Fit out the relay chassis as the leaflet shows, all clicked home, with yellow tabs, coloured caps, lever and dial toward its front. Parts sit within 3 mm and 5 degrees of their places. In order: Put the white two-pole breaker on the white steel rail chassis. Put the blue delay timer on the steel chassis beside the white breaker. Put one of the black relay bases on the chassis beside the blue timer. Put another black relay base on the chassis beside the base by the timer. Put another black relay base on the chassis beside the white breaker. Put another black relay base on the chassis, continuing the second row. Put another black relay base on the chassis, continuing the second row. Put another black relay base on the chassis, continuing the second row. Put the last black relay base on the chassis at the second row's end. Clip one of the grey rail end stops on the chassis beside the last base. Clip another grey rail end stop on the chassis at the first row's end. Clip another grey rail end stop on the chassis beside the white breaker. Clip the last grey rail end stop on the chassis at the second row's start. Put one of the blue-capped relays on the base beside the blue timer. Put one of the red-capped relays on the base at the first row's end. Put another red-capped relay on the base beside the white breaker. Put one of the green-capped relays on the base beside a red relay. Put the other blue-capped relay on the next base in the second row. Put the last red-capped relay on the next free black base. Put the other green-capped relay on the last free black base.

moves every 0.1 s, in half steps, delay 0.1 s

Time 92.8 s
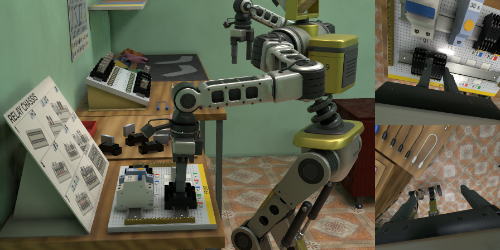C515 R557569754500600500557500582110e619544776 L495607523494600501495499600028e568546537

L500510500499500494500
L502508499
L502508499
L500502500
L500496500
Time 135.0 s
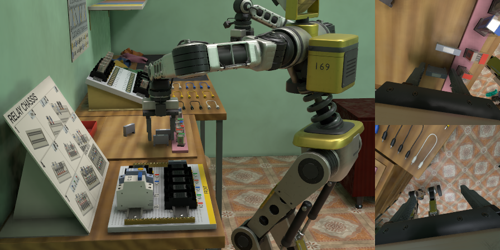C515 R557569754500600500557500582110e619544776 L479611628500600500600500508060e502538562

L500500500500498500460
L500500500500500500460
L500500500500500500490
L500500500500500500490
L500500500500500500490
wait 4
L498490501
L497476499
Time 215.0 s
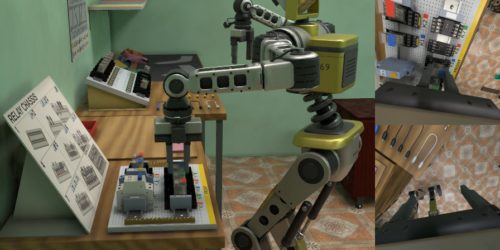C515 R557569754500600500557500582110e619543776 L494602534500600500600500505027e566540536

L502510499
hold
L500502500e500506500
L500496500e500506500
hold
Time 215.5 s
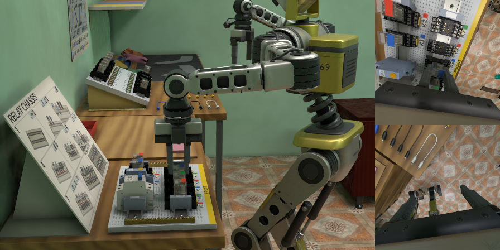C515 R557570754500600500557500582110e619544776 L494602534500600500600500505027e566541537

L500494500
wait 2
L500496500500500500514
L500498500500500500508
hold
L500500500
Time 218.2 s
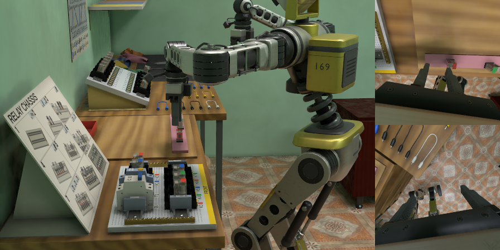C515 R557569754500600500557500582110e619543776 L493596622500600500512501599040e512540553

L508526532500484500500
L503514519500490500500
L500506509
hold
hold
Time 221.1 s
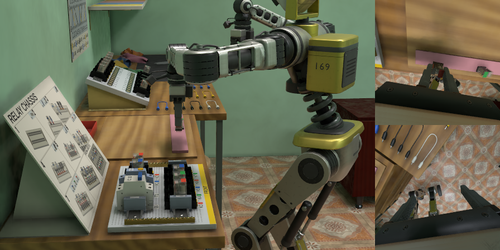C515 R557569754500600500557500582110e619543776 L493597625500600500507500600027e508540556

L489492400500554500500e589496434
L490500386500560500500e603500438
L491502378500566500500e608502448
L492502376500568500500e606498461
L494502375498568501500e596500473
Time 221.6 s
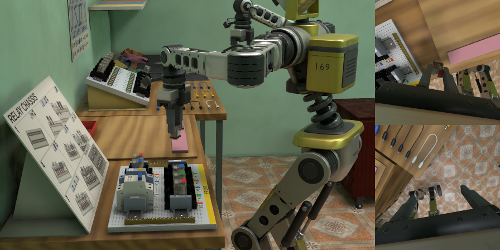C515 R557569754500600500557500582110e619543776 L491595595500600501558499582027e534539540

L500498374498568501500
L506496376498566501500
L505500383498562501500
L503504393497558499500e548504498
L505502410499550498500
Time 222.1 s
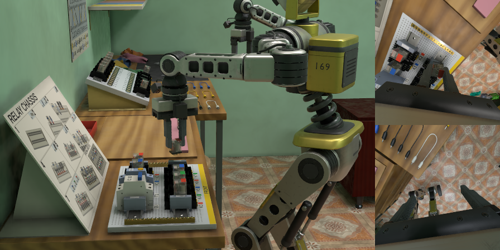C515 R557569754500600500557500582110e619543776 L492595562500600500594500535027e558538536

L506498429500540500500
L507500449498530501500
L504504464498520501500
L502510481500512500500
L500516491
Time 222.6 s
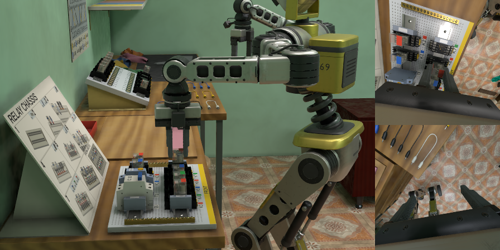C515 R557569754500600500557500582110e619543776 L493596546500600500600500506027e565538536

L499516498
L501514502
L501510502
L500506500
L500504500
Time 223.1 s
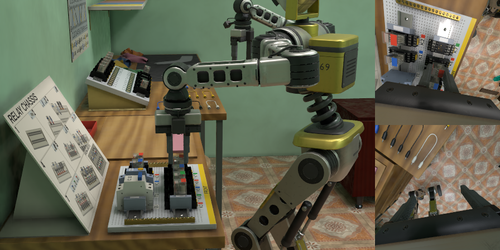C515 R557569754500600500557500582110e619543776 L494600546500600500600500505027e565539536

hold
hold
L500500500
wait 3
L500502500
L498504501
L498506501
L500508500
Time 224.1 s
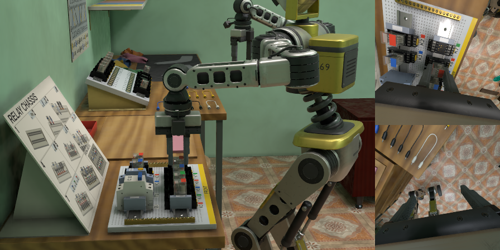C515 R557569754500600500557500582110e619543776 L494601546500600500600500505027e565539536

L500508500
L499508498
L499510498
Le499508498
L497504499
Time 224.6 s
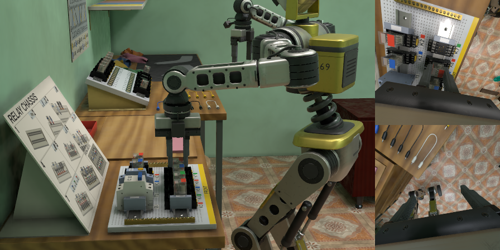C515 R557569754500600500557500582110e619543776 L494602546500600500600500505027e565539536

L497498499
L497496499
hold
hold
L497498499500500500515
L497498499500500500508
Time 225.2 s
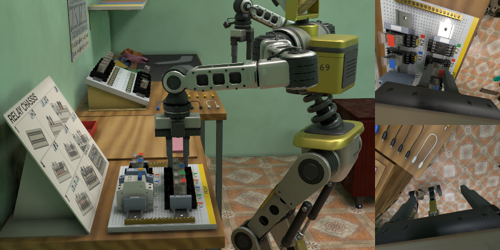C515 R557569754500600500557500582110e619544776 L493602546500600500600500505027e565540536

hold
L500496500
L502488499
L503480501
L502470508
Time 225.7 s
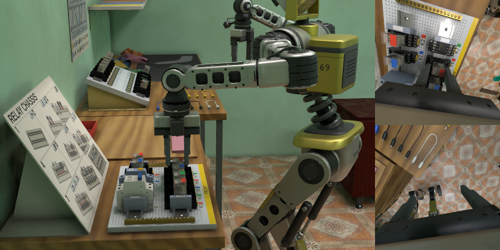C515 R557569754500600500557500582110e619544776 L493600546500600500600500505035e565539536

L499464516
L499474537e493500499
L498488557e484504499
L496496583e470502499
L498500605500498500500e455504501
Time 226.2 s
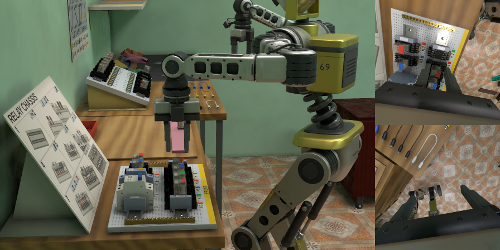C515 R557569754500600500557500582110e619543776 L493593554500600500600500505035e563538536

L497500616
L497500621500498500500
L499498624
L501496628502498499503e402508519
L501500628
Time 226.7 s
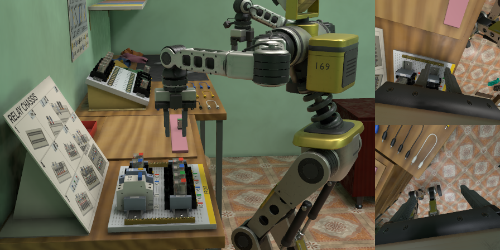C515 R557569754500600500557500582110e619543776 L492593585500600499600500506035e546538537

L500504626500498500496
L503506624500496500500
L505504623
L508504624503498501500
L509502626
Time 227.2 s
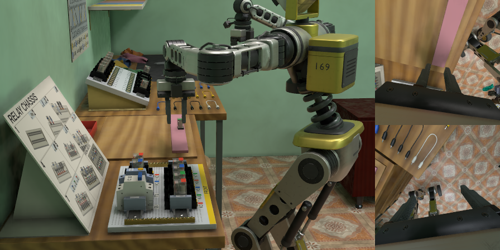C515 R557569754500600500557500582110e619543776 L492594620500600499600500508034e514539551

L509498626502498499500e409504612
L509498622e425498615
L508508606
L506518589501498502500
L506528569
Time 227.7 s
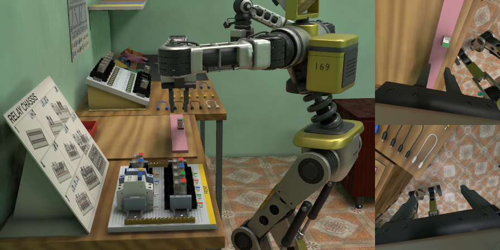C515 R557569754500600500557500582110e619543776 L494595655501600499600500510034e489541586

L507532553
L504526534
L502514517
L501504506
hold
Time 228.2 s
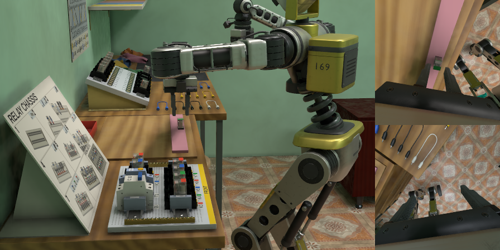C515 R557569754500600500557500582110e619543776 L495601665500600499599500510034e486544594

hold
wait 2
L500508500
L499516503
L499526503
L501532502
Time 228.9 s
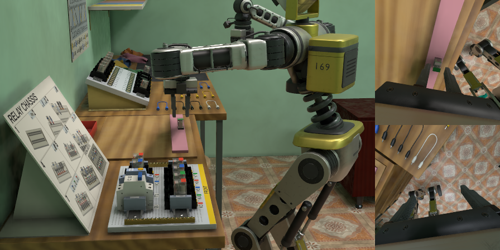C515 R557569754500600500557500582110e619543776 L495603666500600500599500510034e486544594

L498526501
L498516501
L498508501
hold
hold
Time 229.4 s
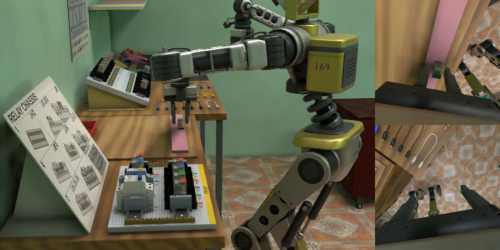C515 R557569754500600500557500582110e619543776 L494609666500600500599500510034e486547595

L500500500500498500466
hold
hold
hold
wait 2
L500490500
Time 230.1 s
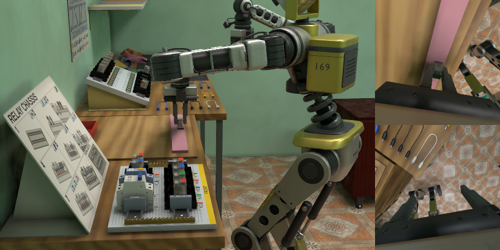C515 R557569754500600500557500582110e619543776 L494609666500600500599500511020e486547595

L498478496
L497460490500498500500
L497446481500494500500
L495450460500484500500
L494462436500474500500
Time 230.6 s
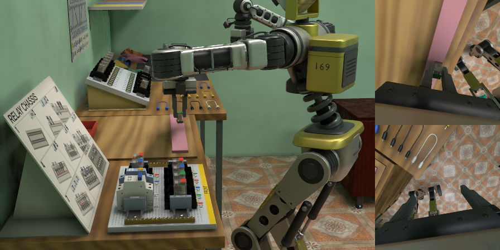C515 R557569754500600500557500582110e619543776 L494601664500600500599500513020e487544592

L491478408499464498500
L488490389499454498500
L490496377499450498500
L494496370500448500500
L495500368498448501500
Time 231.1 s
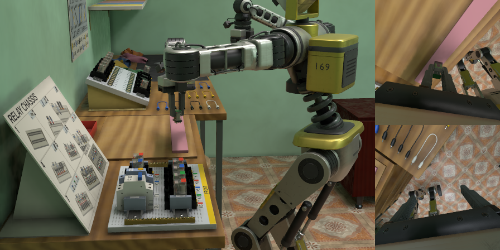C515 R557569754500600500557500582110e619543776 L492595638500600500588499548020e499541566

L494504366497448499500
L494504366499448498500e620492418
L495502368500448500500e622496435
L496498369498448501500e617500451
L495496372498448501500
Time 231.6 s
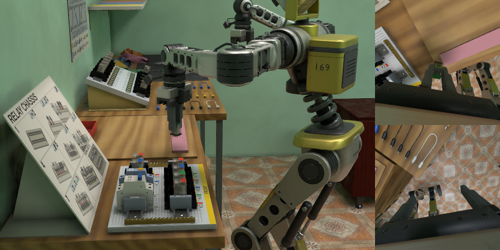C515 R557569754500600500557500582110e619543776 L491595602500600501554499584020e531538541

L497498377497450499500
L498500384497452499500
L501502398498458501500e560502494
L505504414500466500500
L504502435500474500500
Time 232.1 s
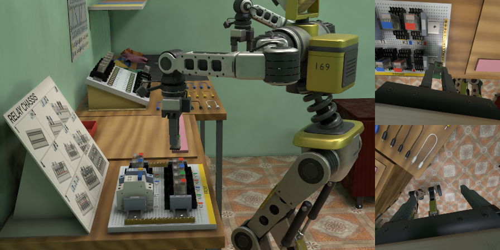C515 R557569754500600500557500582110e619543776 L491595569500600500511500599020e555538536

L503502453498482501500
L500506473498490501500
L500512487
L500516496
L502518499
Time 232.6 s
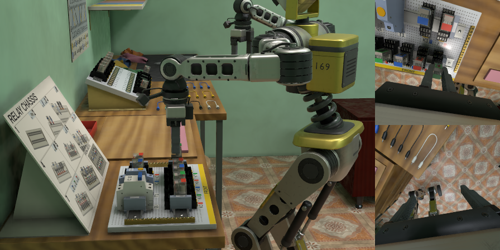C515 R557569754500600500557500582110e619543776 L492597558500600500496500600020e561537536

L503514501
L502508499
L502504499
hold
hold
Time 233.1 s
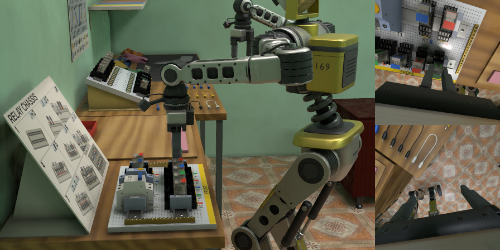C515 R557569754500600500557500582110e619543776 L493600557500600500496500600020e561537536

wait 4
L502502499500498500500
hold
L500506500
L499510498
L499510498
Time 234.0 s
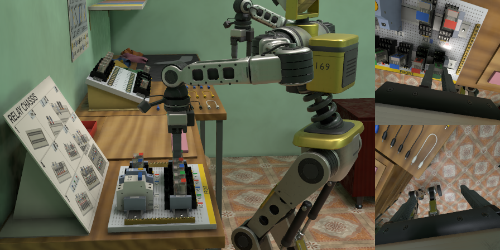C515 R557569754500600500557500582110e619543776 L493601557500600500495500600020e561537536

L500508500
L500508500
L500508500
L499502498
L499496498
L500494500
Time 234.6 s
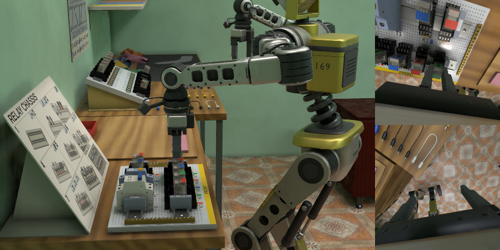C515 R557570754500600500557500582110e619543776 L493602557500600500495500600020e561537536

hold
hold
L500496500500500500514e500506500
L500498500500500500508
L502498499
L502498499
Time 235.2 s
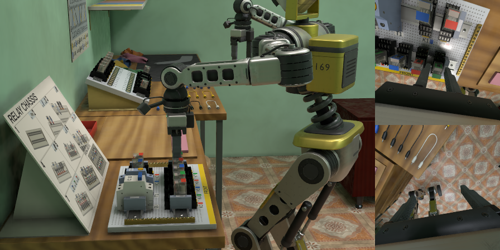C515 R557569754500600500557500582110e619543776 L493601557500600500495500600028e561538536

L502490499
L501478502
L500458504
L499440512e496498500
L500430534
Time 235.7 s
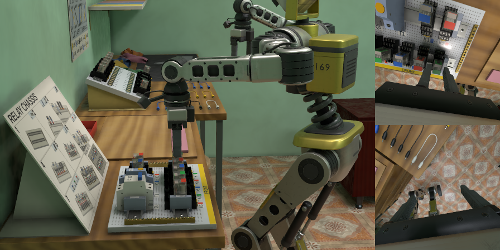C515 R557569754500600500557500582110e619543776 L493596557500600500495500600028e562537536

L499430559
L495440586
L490452607500500500505e425498507
L486472617e407506512
L485490623502500499510
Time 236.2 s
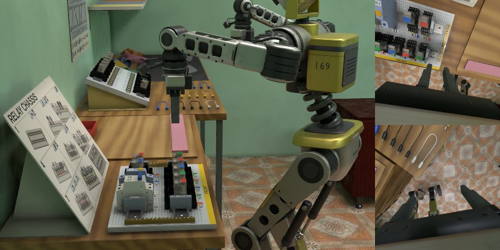C515 R557570754500600500557500582110e619543776 L491579576500600500495500600028e551535537

L483500624
L486504625499500498514
L485500627500500500500
L484500625502500499505
L485500627
